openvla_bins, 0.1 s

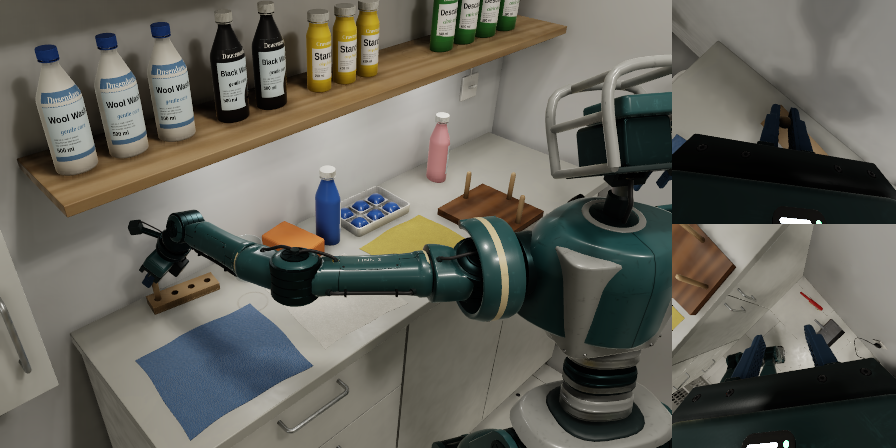R 737 -95 1403, -7 59 80, 98 -10 17, 55. L -410 121 1325, -53 56 64, 35 -54 77, 13. Base. Camera 916, 0 -83 -56

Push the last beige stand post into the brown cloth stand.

128 128 128 128 128 128 128 128 123 125 128 128 128 0 128 128 128
